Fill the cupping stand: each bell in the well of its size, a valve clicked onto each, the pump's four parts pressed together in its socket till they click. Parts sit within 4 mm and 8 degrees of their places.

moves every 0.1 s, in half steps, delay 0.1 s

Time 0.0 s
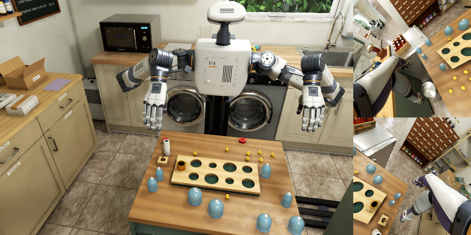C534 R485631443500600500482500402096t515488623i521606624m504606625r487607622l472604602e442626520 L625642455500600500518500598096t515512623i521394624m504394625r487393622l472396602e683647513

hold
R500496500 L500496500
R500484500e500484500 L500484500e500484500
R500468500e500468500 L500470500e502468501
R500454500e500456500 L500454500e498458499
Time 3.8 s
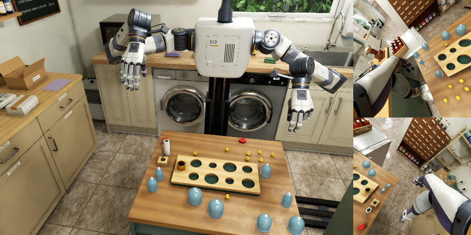C534 R462601470500600500482500402096t515488623i521606624m504606625r487607622l472604602e424600551 L610648449500600501517499599055t515488624i524419626m506417625r490460566l479461559e678634516

R445492592 L457604486500498500500t500496500i500502500m500502500r500500501l500499500
R448492592 L460602485500498500500t500506501i500496501m500497501l500500501
R453494591 L462602487r500500502
R459492593 L469592490i500497500
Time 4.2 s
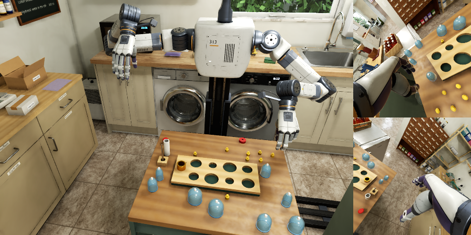C534 R451599490500600500482500402096t515488623i521606624m504606625r487607622l472604602e419596576 L601670446500600501516499599047t515483624i524422626m506421625r490460566l478461559e671645517

R462492593 L478578492
R468494583 L490546497
R475494565
R486498535
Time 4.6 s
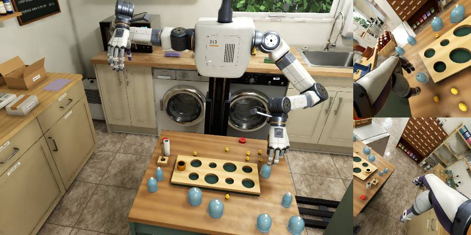C534 R444598508500600500482500402096t515488623i521606624m504606625r487607622l472604602e423589602 L597684445500600500516500599051t515486625i524420626m506420625r490460566l478461560e667650519

R494500511 L500500497
hold
hold
hold
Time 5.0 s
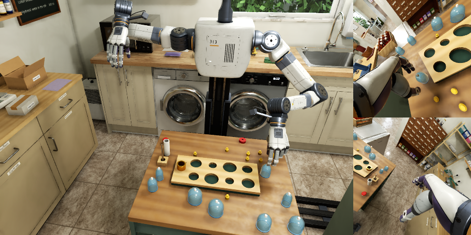C534 R443598511500600500482500402096t515488623i521606624m504606625r487607622l472604602e424588604 L597684445500600500516500599051t515486625i524420626m506420625r490460566l478461560e667650519

R500498503
R500498503
R500498503 L500498500
hold
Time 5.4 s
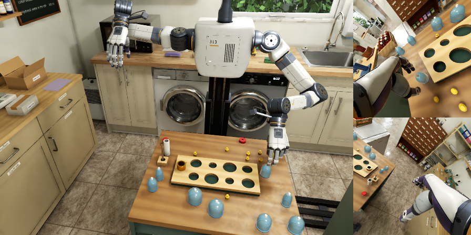C534 R443598511500600500482500402096t515488623i521606624m504606625r487607622l472604602e424588605 L597684445500600500516500599051t515486625i524420626m506420625r490460566l478461560e667650519

hold
hold
L493500484
L487500471
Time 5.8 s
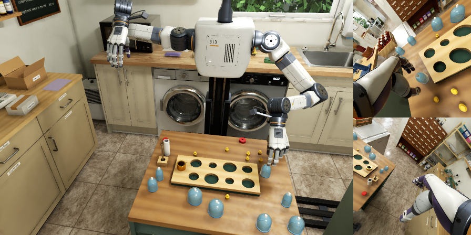C534 R443597511500600500482500402096t515488623i521606624m504606625r487607622l472604602e424588605 L597683445500600500516500599051t515486625i524420626m506420625r490460566l478461560e667650518

L488500477500502500500
L495502491
L498500499
hold
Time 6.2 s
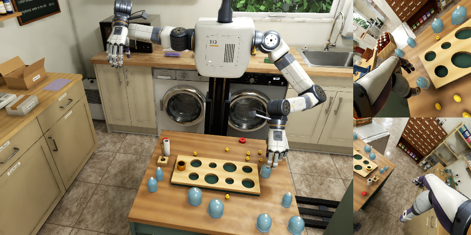C534 R442598511500600500482500402096t515488623i521606624m504606625r487607622l472604602e424588605 L595684441500600500517500599051t515486625i524420626m506420625r490460566l478461560e664651516

L502504501
L500530500
L500556500
L500566500
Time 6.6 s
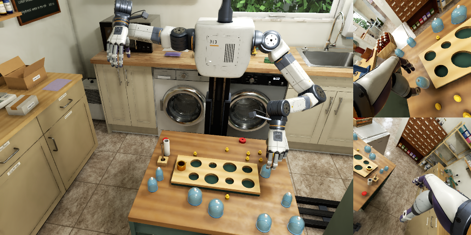C534 R443597511500600500482500402096t515488623i521606624m504606625r487607622l472604602e424588605 L595687441500600500517500599051t515486625i524420626m506420625r490460566l478461560e664652517

L502558501498500499500
L502534501
hold
hold
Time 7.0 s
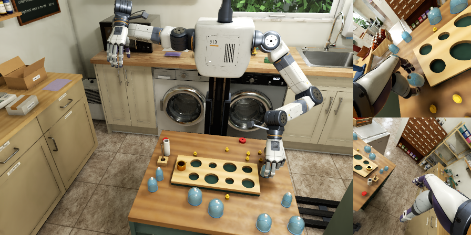C534 R443597511500600500482500402096t515488623i521606624m504606625r487607622l472604602e424588605 L596697441500600500517500599051t515486625i524420626m506420625r490460566l478461560e663655520

hold
hold
L500500500
L500500497
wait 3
